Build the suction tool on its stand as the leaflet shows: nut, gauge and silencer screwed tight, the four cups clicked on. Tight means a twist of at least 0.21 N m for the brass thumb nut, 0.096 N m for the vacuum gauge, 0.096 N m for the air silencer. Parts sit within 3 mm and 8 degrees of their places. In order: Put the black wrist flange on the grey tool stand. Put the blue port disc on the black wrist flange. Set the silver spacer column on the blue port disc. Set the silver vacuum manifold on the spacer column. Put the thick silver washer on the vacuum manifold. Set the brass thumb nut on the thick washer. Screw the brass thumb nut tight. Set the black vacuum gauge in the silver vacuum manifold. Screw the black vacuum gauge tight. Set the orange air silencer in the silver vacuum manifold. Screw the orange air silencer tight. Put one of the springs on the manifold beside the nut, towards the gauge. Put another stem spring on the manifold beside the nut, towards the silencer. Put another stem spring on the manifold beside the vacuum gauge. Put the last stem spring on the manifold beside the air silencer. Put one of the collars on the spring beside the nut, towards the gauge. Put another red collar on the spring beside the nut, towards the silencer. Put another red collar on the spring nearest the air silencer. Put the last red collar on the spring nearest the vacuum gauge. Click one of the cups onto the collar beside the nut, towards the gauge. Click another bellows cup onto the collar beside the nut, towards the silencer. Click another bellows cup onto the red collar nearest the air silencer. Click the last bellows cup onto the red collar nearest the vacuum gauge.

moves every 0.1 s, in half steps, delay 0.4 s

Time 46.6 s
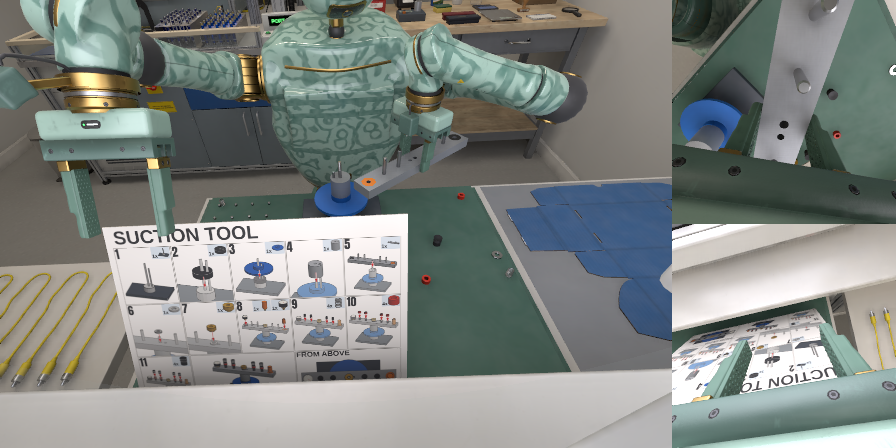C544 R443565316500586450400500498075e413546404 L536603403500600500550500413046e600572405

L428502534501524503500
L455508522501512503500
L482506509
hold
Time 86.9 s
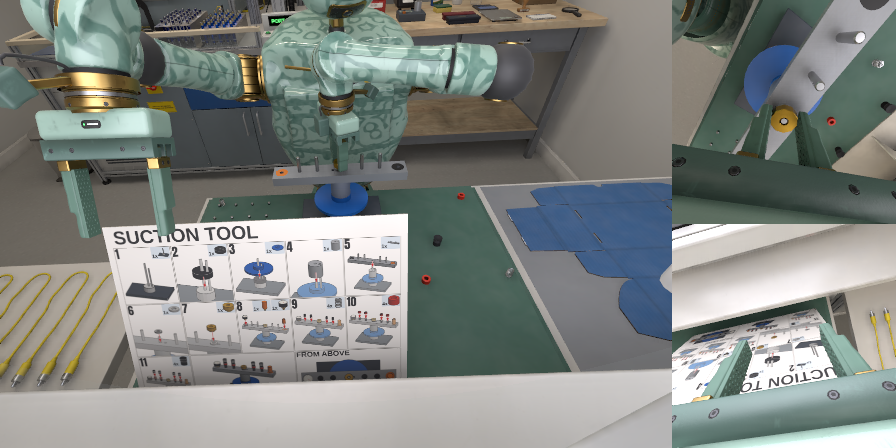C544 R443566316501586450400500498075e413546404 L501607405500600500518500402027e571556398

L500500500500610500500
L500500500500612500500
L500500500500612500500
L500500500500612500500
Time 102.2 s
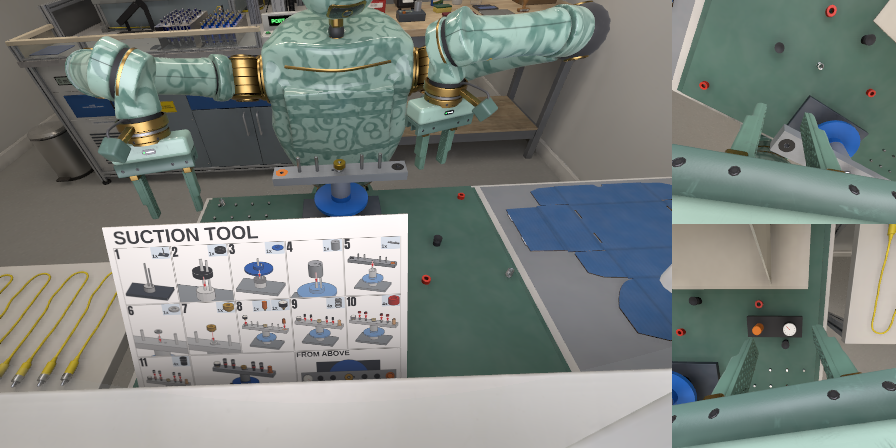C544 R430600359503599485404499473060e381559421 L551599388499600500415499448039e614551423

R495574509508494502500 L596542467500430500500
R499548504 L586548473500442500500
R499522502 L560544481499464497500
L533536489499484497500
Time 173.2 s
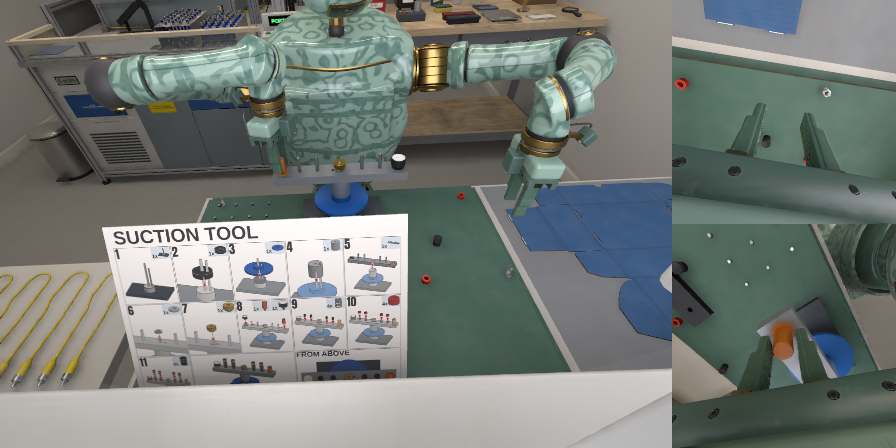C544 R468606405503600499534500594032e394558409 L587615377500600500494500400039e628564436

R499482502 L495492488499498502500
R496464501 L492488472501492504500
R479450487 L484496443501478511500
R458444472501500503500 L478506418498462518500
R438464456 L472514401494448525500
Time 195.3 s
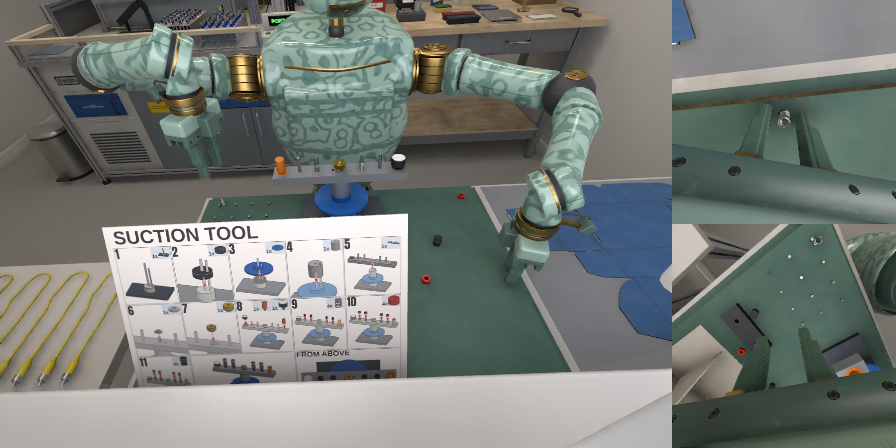C544 R434597393500600499534501594032e374558432 L587645357500600500468500405024e619578420

hold
L499482502
L496462505
L485436514
L472418523
L458412533
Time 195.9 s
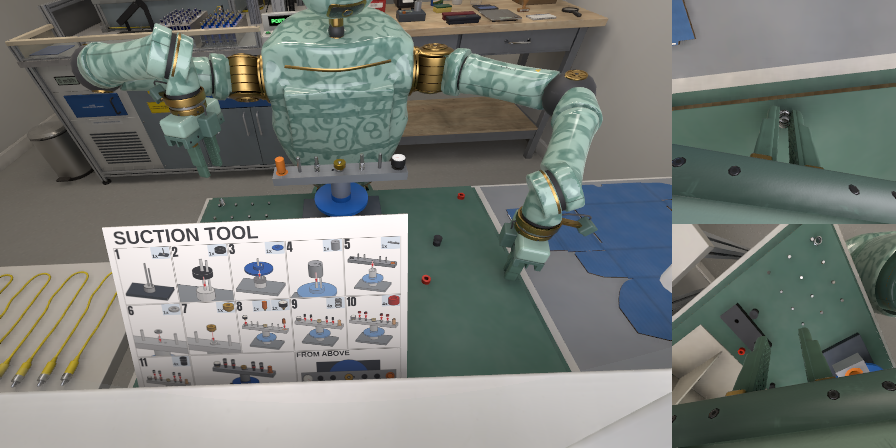C544 R434597393500600499534501594032e374558432 L587643357500600500468500405012e619577420

L446418544
L436426551
L430432556
L428438557
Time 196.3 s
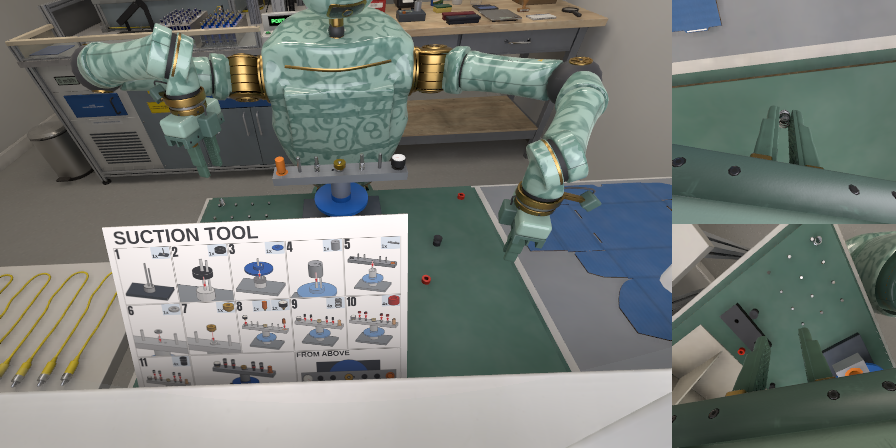C544 R434597393500600499534501594032e374558432 L582628361500600499468499405012e620570422

L425442558
L420448561
L420452563
L417456564
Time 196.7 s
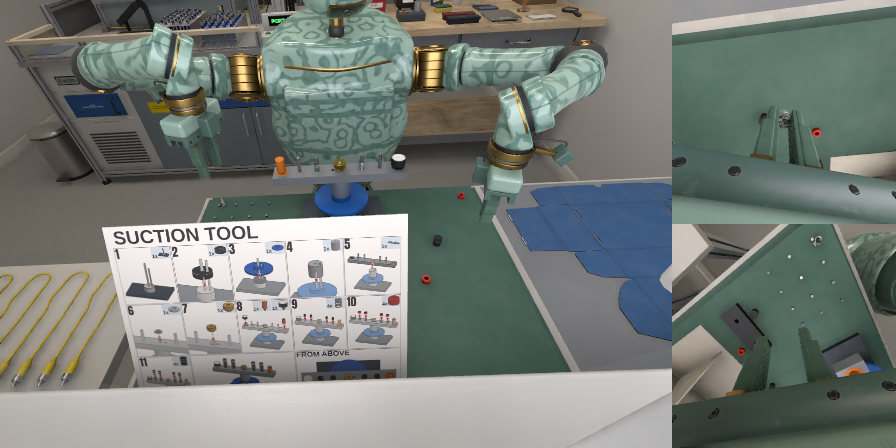C544 R434597393500600499534501594032e374558432 L567613372500600499468499405012e619563422

L417460564
L416464566
L414468565502502501500
L416476566
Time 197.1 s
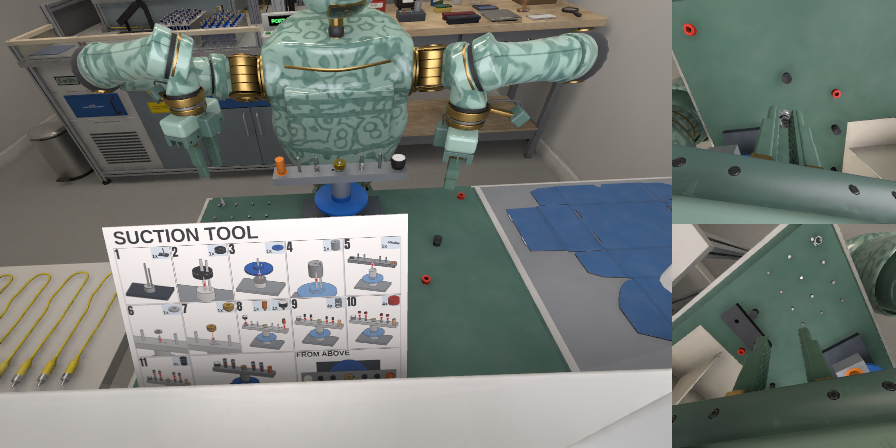C544 R434597393500600499534501594032e374558432 L550602385500600499468499405012e613557418

L420484561502500501500
L441496547
L463506530
L483508515
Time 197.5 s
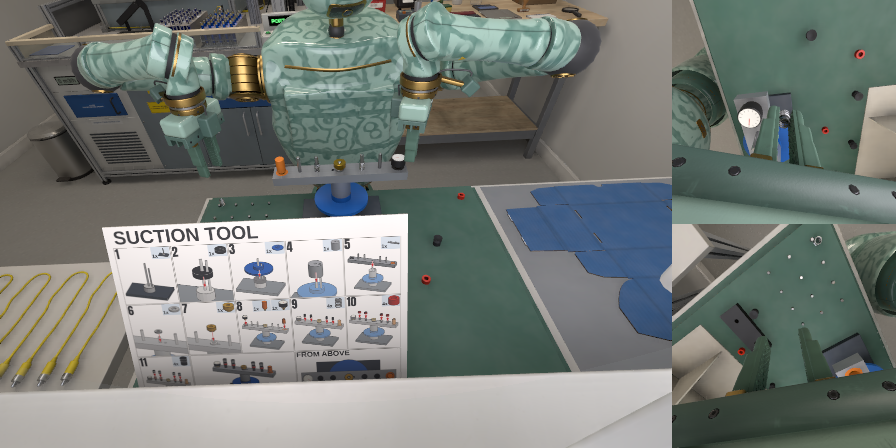C544 R434597393500600499534501594032e374558432 L532595398501600499468499405012e602552411

hold
hold
hold
L499506504
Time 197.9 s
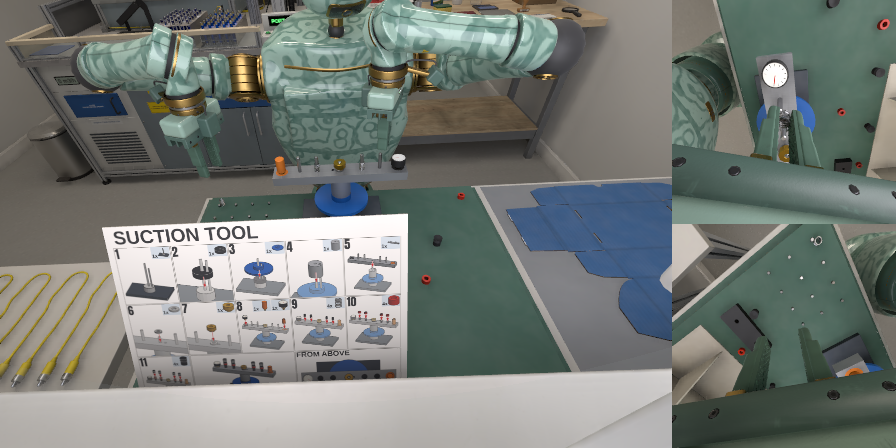C544 R434597393500600499534501594032e374558432 L524596405500600500468500405012e594552407

L496514507499500502500
L496516505
L499512504
L499512502
L500510500
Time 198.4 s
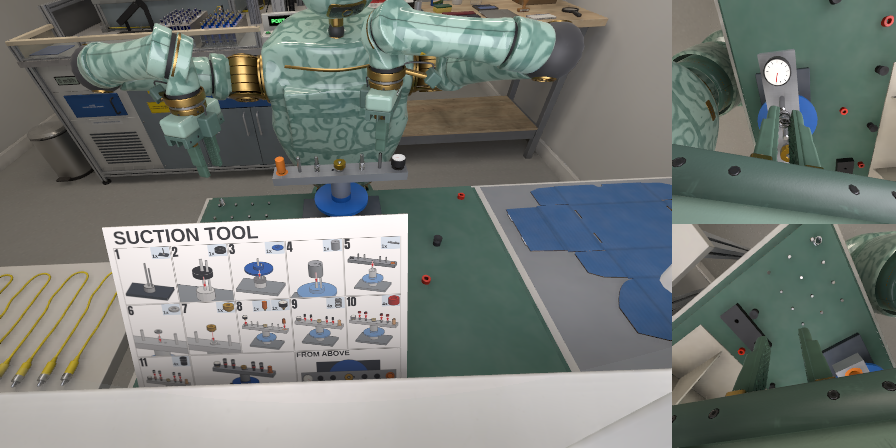C544 R434597393500600499534501594032e374558432 L523597406500600499468499405012e594553406

L500506500
hold
hold
hold
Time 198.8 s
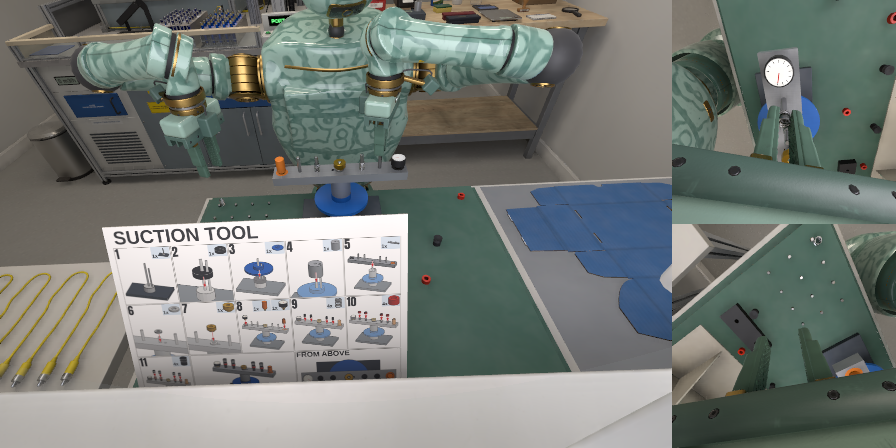C544 R434597393500600499534501594032e374558432 L523600406499600499468499405012e594555406

L499508502
L499520502
L500530500
L500534500
L500528500
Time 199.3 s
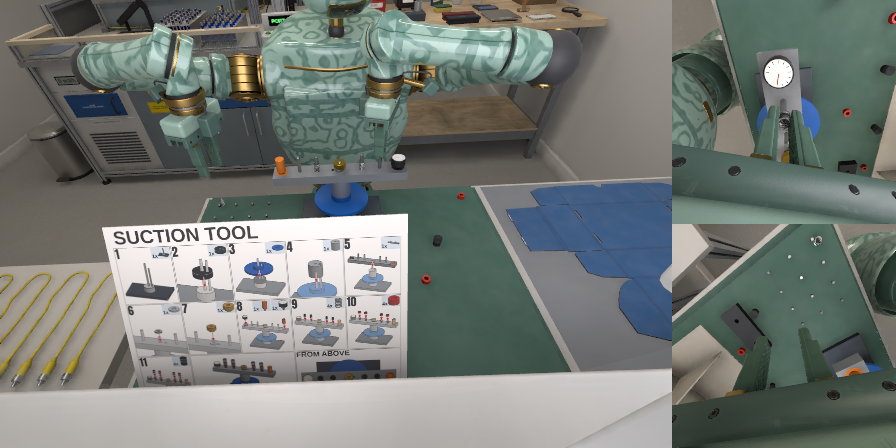C544 R434597393500600499534501594032e374558432 L523601406499600500468499405012e594555406

L500516500
L499506502
hold
L500500500
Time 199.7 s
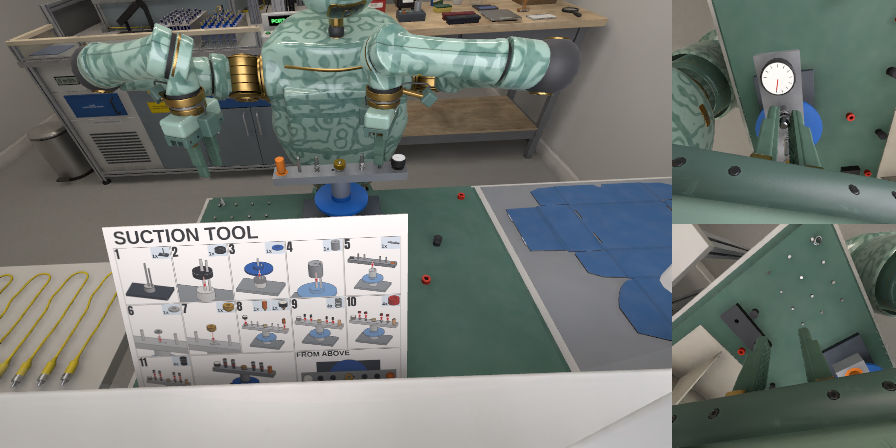C544 R434597393500600499534501594032e374558432 L523607406499600500468500405012e594559404

hold
hold
hold
L500500500500500500513
hold
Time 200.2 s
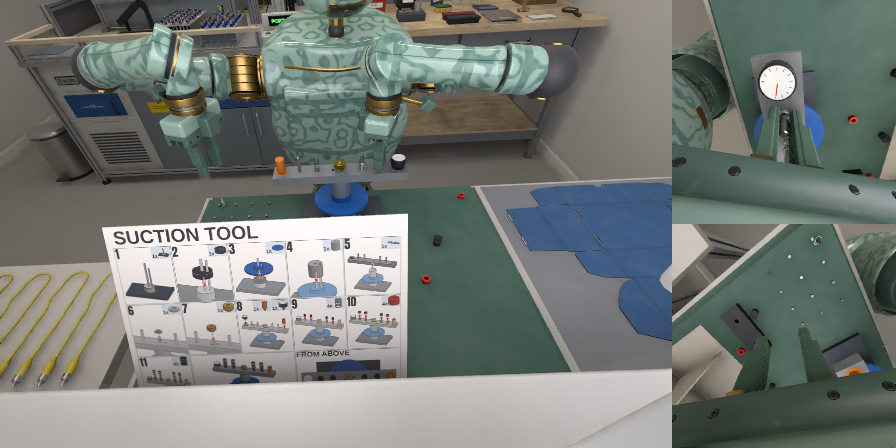C544 R434597393500600499534501594032e374558432 L523609406499600500468500405012e594560404

hold
L499498502
hold
hold
hold
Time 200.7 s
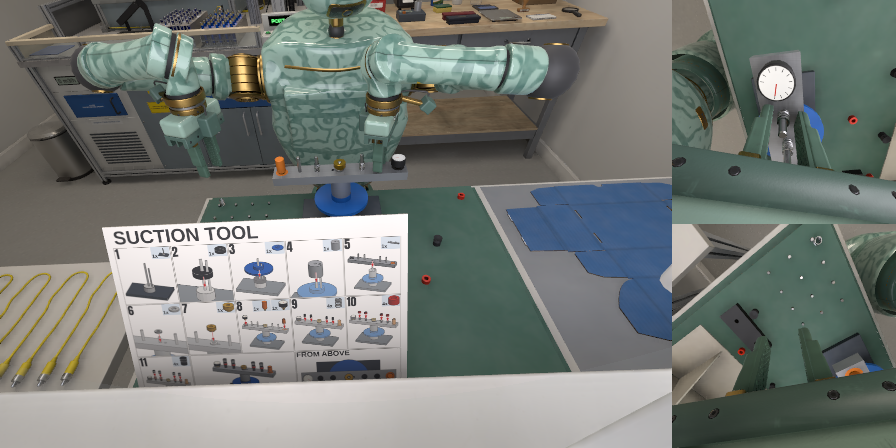C544 R434597393500600499534501594032e374558432 L523609406499600500468500405025e594560404

R495492509501496498500 L501486503
R489490522499490496500 L501472503
R479508541498472487500 L502450501500502500500
R469530557496454480504 L509434499500508500500
R468546563498442474500 L535440490500526500500
R472552562501434469504 L566456477500546500500
R478556556506430468500 L587474469501560498500
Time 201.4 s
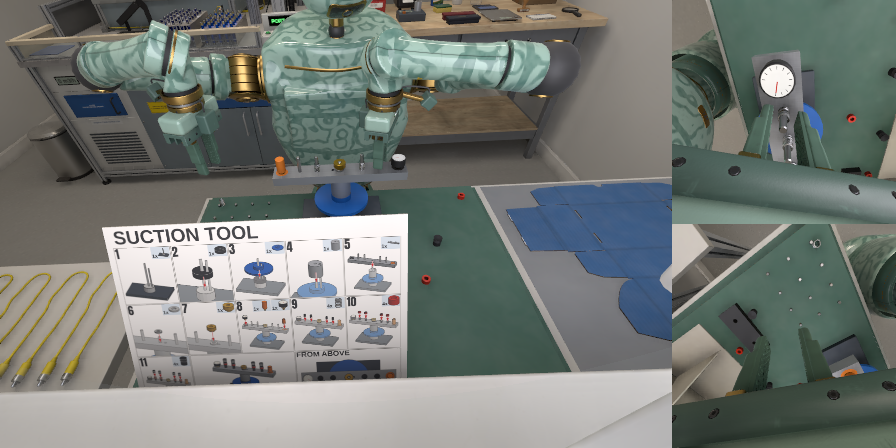C544 R432596396503600499528501596032e370561438 L523605406499600500468500405025e594556405

R480560550508430469500 L589488469499566497500
R481566548513430471500 L583504469499560497500
R482570545517432474500 L575516473499550497500
R484576537517438478500 L552524481499532497500
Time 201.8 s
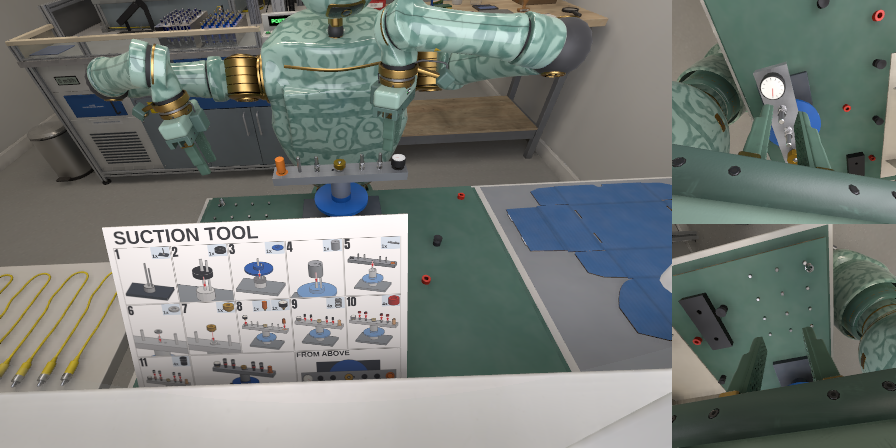C544 R426607409523597504484500599040e362575457 L533593402499600500446499416025e605551414

R487578529516446482500 L526524491501516498500
R490562520510466488500 L509516499
R495540509504484495500
R499518504 L502498501498500499500
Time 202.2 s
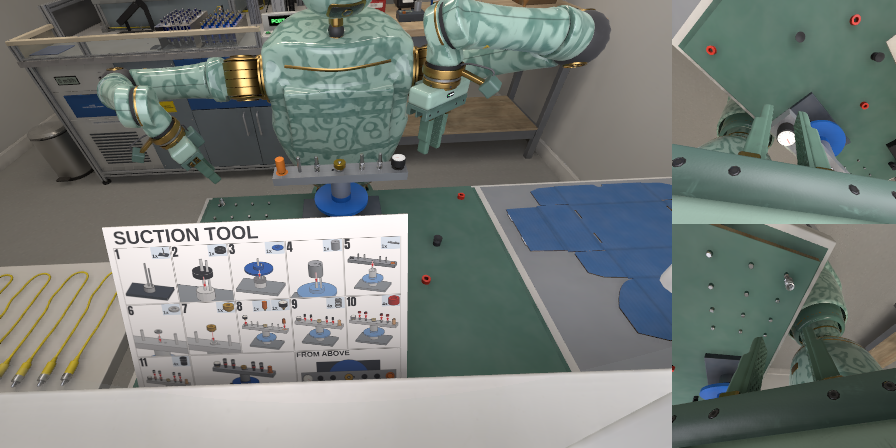C544 R422622419535589528438500578040e361580462 L550595396499600500417499444025e616553423

L500498500
hold
R500498500500500500500
hold
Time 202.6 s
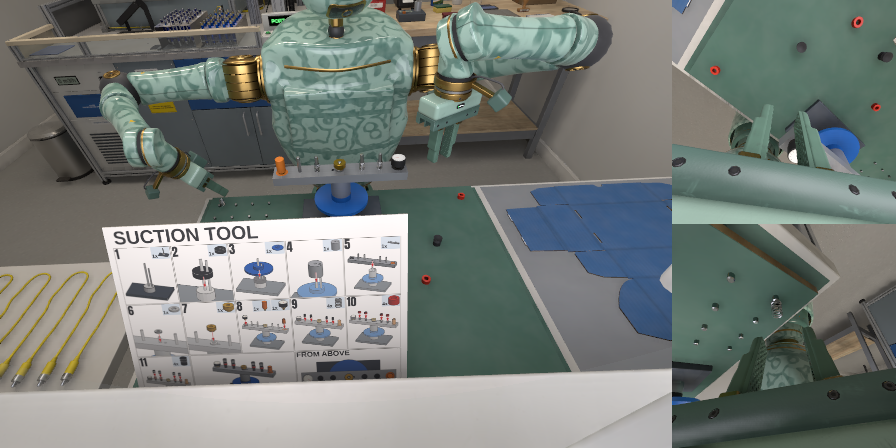C544 R420634422534584542422501562040e362580459 L551597396500600500415500448025e616554424

R502500501500500500488
R501508496
R499516491502500501500
R498526493
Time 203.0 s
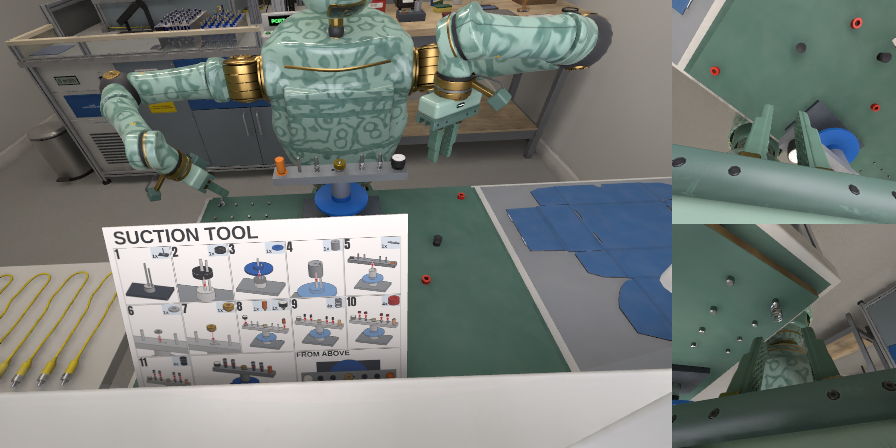C544 R420634422534584542422501562040e362580459 L551597396500600500415500448025e616554424

R499532497
R500526500
R500516500
hold
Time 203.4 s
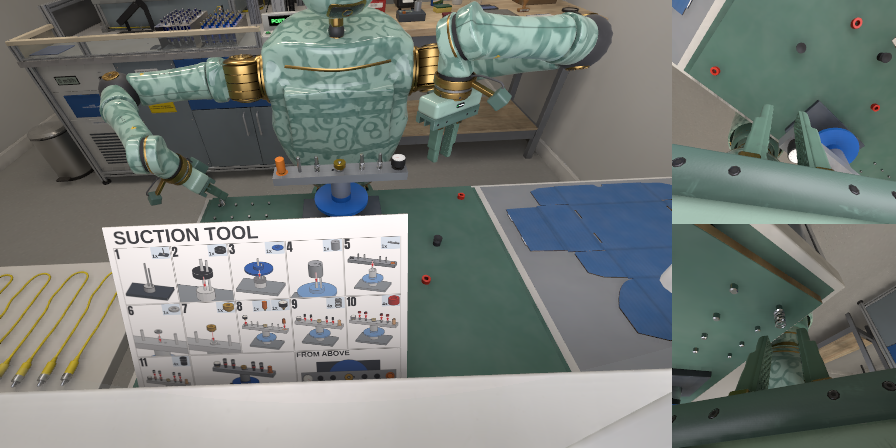C544 R420637421534584543422500562028e362580457 L551597395500600500415500448025e616554423

R499502502
R499500502499500502472
hold
hold
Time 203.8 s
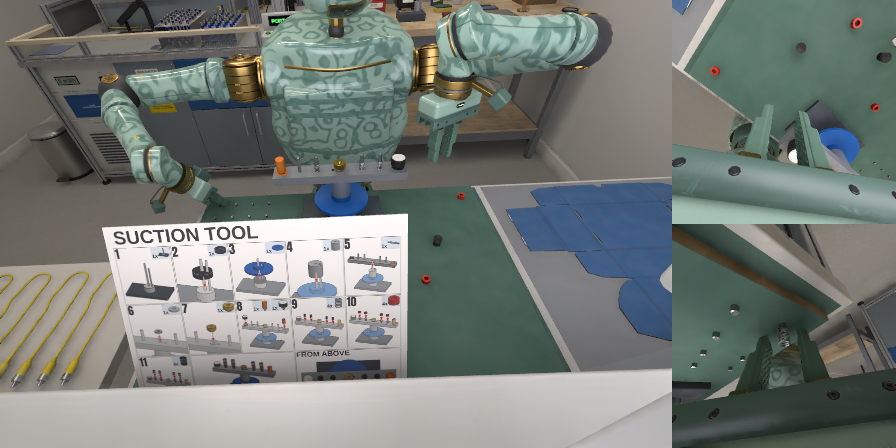C544 R420641420534584543422500562028e362581456 L551597396500600500415500448025e616554423

hold
hold
hold
R502482501501498498500
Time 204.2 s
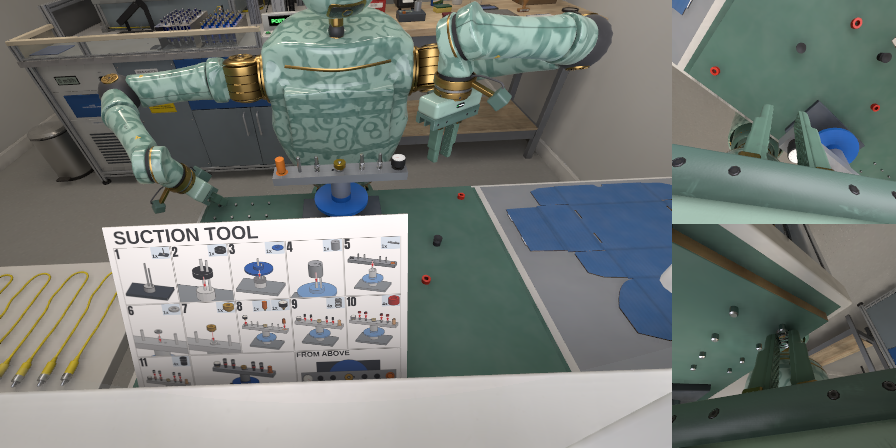C544 R420642421533584543422499562012e362581456 L551597396500600500415500448025e616554423

R502460501501492498500
R508432500500478500500
R517412499500460500500e509472452
R529402494500442500500e523456421
R540400492502432501500e535440402
R552408489503424499500e554428389
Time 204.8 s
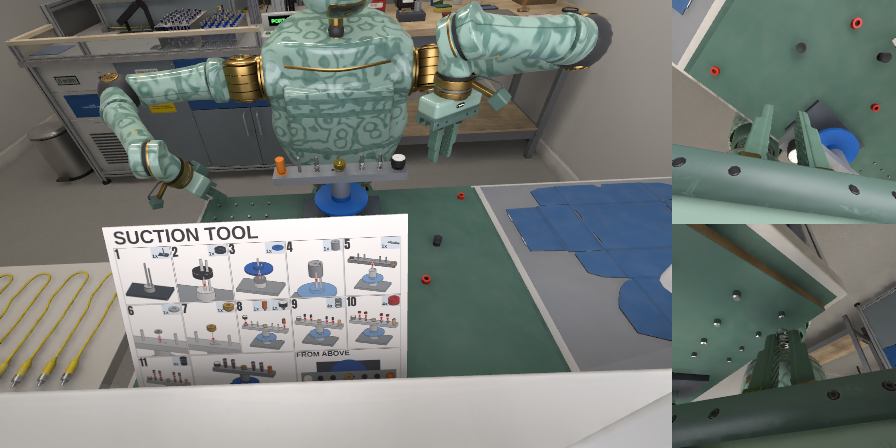C544 R421633421531584545417500556012e363580455 L551597396500600500415500448025e616554423

R561416486503416499500
R571424482503412499500
R579434481502412501500
R585444476500414500500
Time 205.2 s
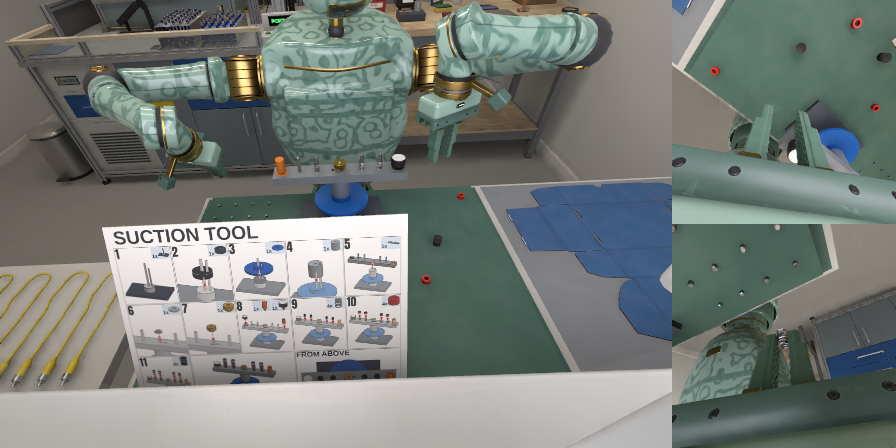C544 R429613419506584554401500511012e370568436 L551597396500600500415500448025e616554423

R590450474501416498500
R594458473501420498500
R599468472501426498500
R599478472501436498500
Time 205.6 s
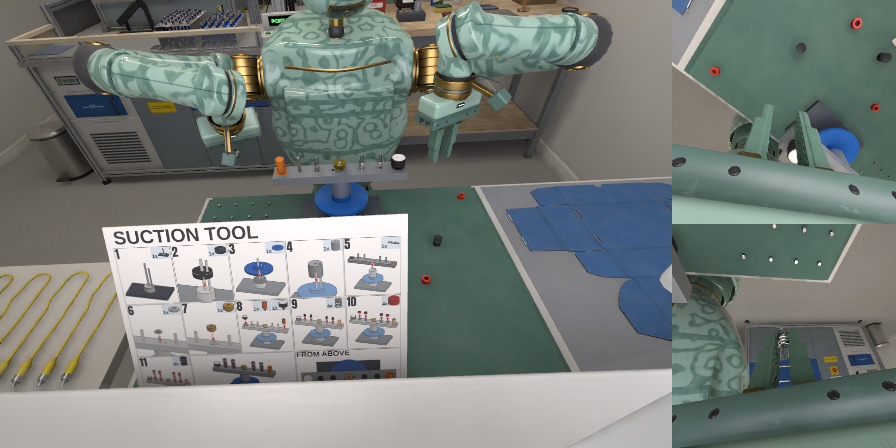C544 R445599415471584546415499448012e393549414 L551597395500600500415500448025e616554423

R594490475498448499500
R571504482498468499500
R543512488499486497500
R519510493
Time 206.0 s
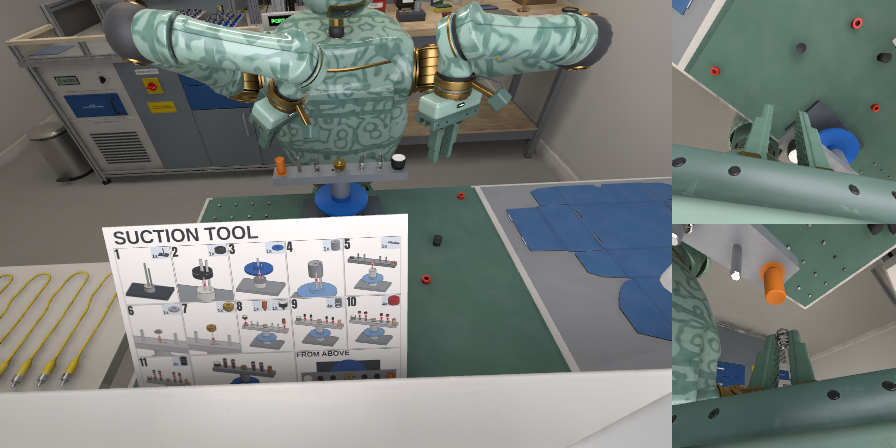C544 R466591409451583526454500411012e422535408 L551597396500600500415500448025e616554423

hold
hold
hold
R499510502499500497500
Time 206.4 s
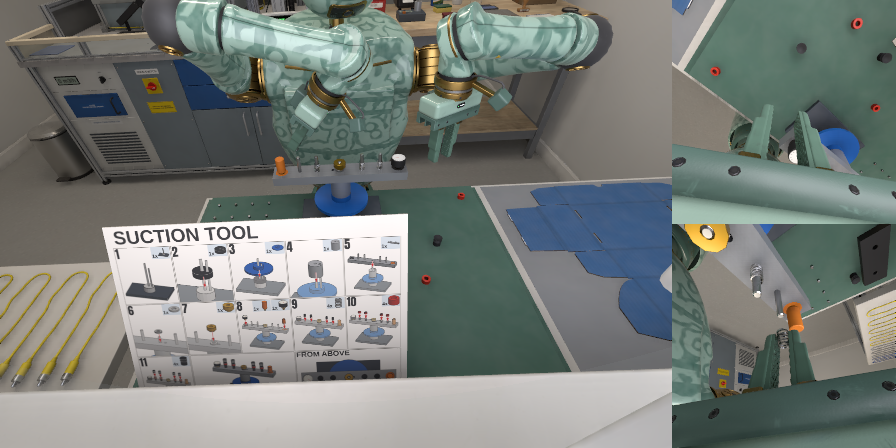C544 R477593406448584517468500405012e434534406 L551597395500600500415500448025e616554423

R497520503495500496500
R497520503495500496500
R497514501
R500512500
R500510500
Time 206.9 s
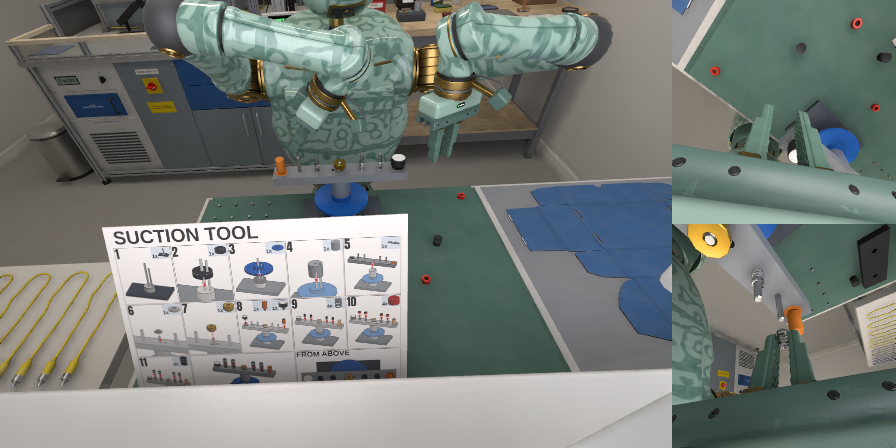C544 R477594406449585516468499405012e433536405 L551597396500600500415500448025e616554423

R499510502
hold
hold
hold
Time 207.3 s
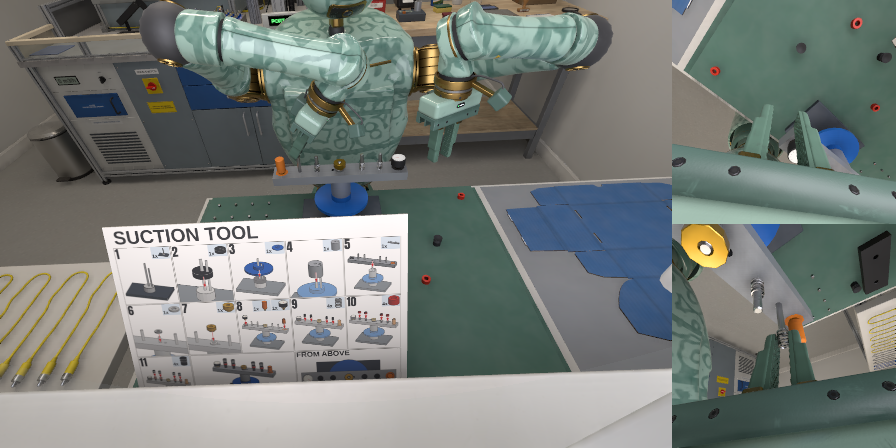C544 R477597406450586515468498405012e432538404 L551597396500600500415500448025e616554423

R499508502
R499520502
R499530504
R499534504
R499528504
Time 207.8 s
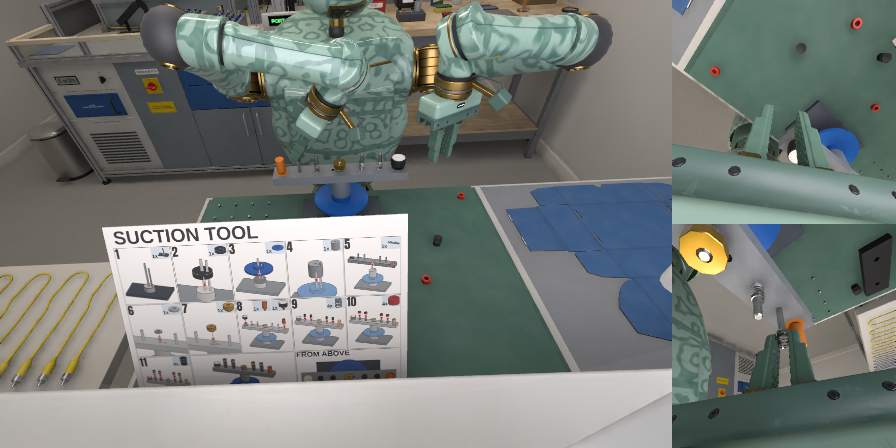C544 R477599406450586515468498405012e432539403 L551597395500600500415500448025e616554423

R497518503
R497508503
hold
hold
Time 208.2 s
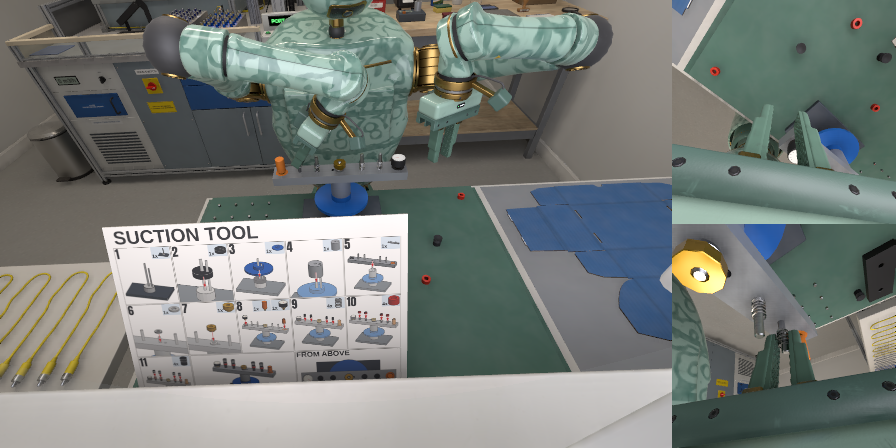C544 R477605406450586515468498405012e433544400 L551598395500600500415500448025e616554423

R499504504502500501513
hold
hold
R500498500
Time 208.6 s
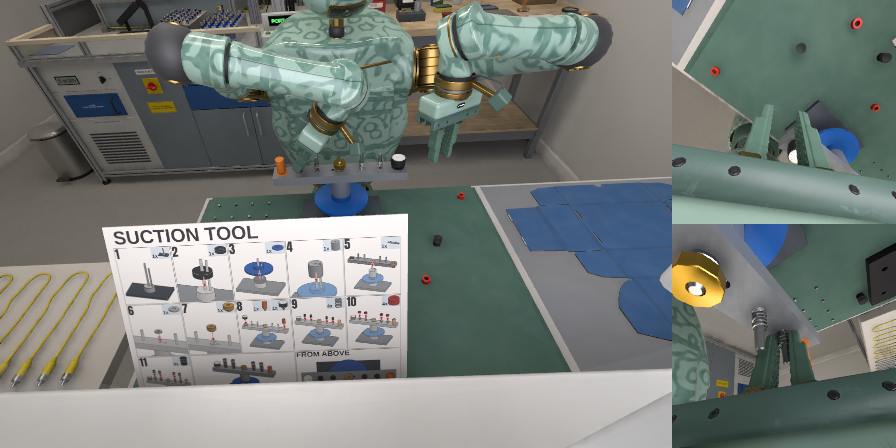C544 R477606406450585515468498405012e433544400 L551597395500600500415500448025e616554423

hold
hold
hold
R499486502 L506488494
R500470500 L516476484
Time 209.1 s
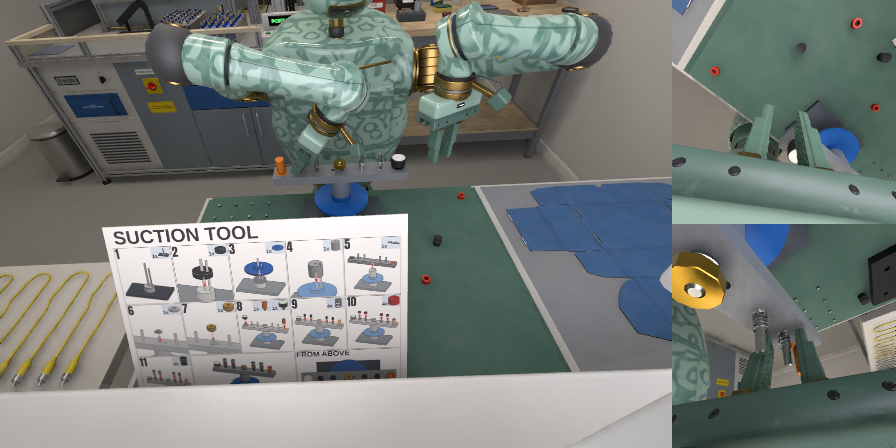C544 R477607406450585516468499405025e433545400 L551597396500600500415500448025e616554423

R504450493498500499500 L537474461
R510444480497500497500 L557482438
R525476453497500489500 L566496429
R537518428495500482510 L564510430
R542548419493500477500 L546522447
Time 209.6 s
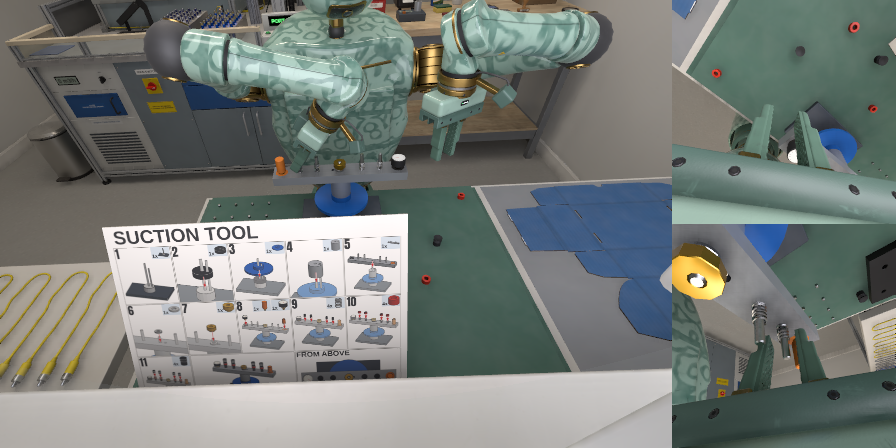C544 R477602406450585516468499405025e433540402 L554594393500600500414500448025e617553425

R542560421490500472510 L525524472
R539568428489500467500 L509516490
R537572434487500467500
R536582440487498467500
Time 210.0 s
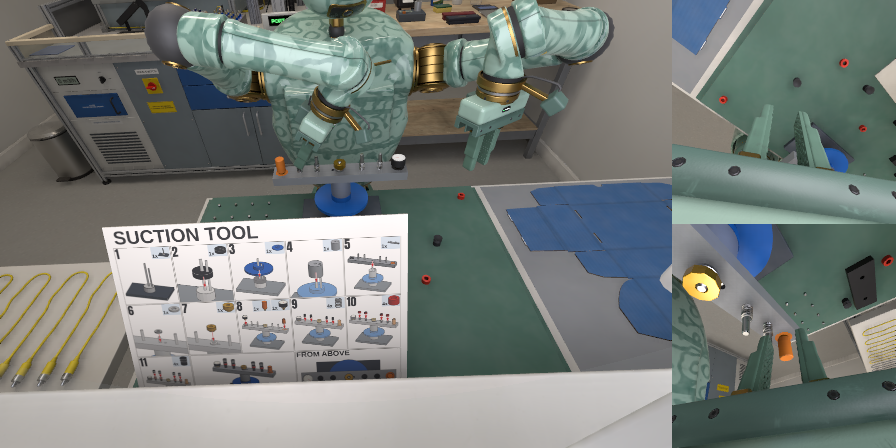C544 R483600394459590513468499405035e435542401 L567595378499600501415500448025e618554426

R533586449489498469500e476586478
R525588462491500474500
R517584474492500479500 L499498502
R511566487494500486500
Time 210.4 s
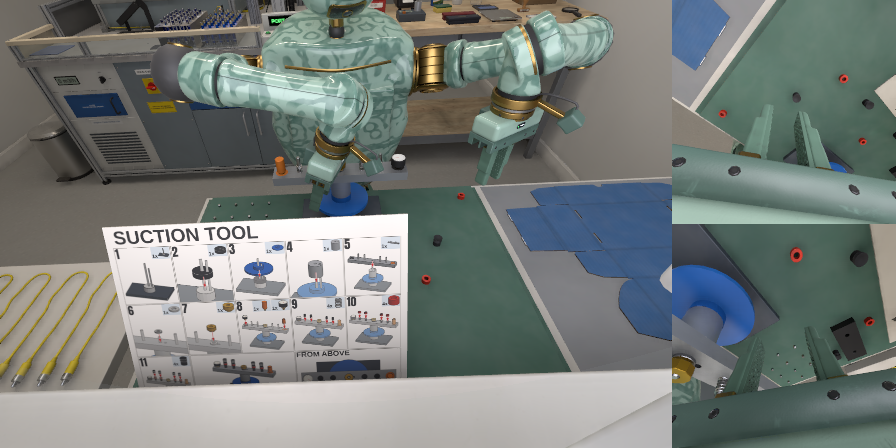C544 R491615379480598506468499405045e432557395 L569598376500600500415500448025e619555426

R504542495
R502520501499500496500
hold
R499500502
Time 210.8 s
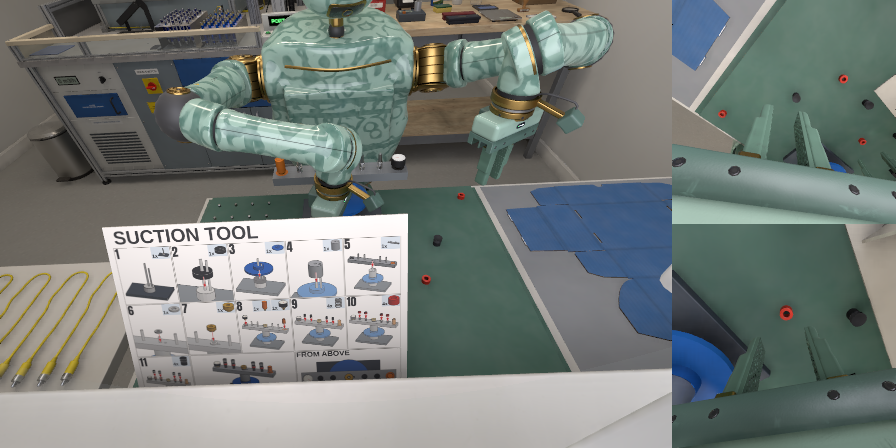C544 R496633371497600501468500405045e429572393 L569598376500600500415500448025e619555426

hold
R500502500500500500489
R501514498
R503528497497500501500
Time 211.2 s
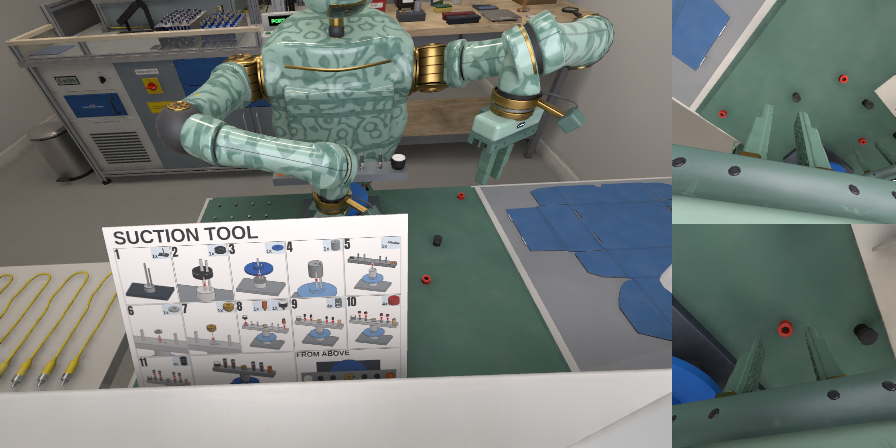C544 R497637371500600500468500405045e428574392 L569597376500600500415500448025e619555426

R503530499
R502524501
R500514500
hold
